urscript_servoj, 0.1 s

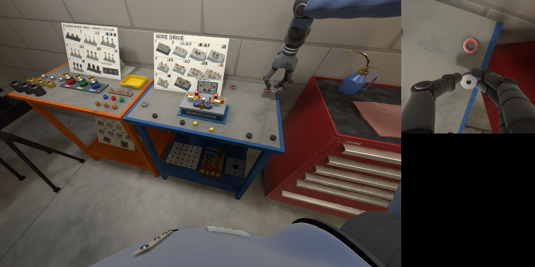R joints 123 49 -130 92 -75 20 -134, 806 -465 75, 0 0 -100, -12 -99 0, 24, tips 0 -25 175, 15 15 177, -15 28 177. Torso joints 605. Base. Camera 133 -13 535, 63 -4 -77, -7 -100 0
servoj([2.1405, 0.8470, -2.2640, 1.6079, -1.3080, 0.3509, -2.3410])
rq_move(215)
set_thumb([0.000, -0.025, 0.175])
set_index([0.015, 0.015, 0.177])
set_middle([-0.015, 0.028, 0.177])
set_torso([0.605])
set_base([0.000, 0.000, 0.0000])

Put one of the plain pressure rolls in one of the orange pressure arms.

servoj([2.1459, 0.8318, -2.2480, 1.6219, -1.3190, 0.3575, -2.3138])
rq_move(240)
set_thumb([0.000, -0.014, 0.171])
set_index([0.015, 0.007, 0.173])
set_middle([-0.015, 0.018, 0.175])
set_base([0.000, 0.000, -0.0003])
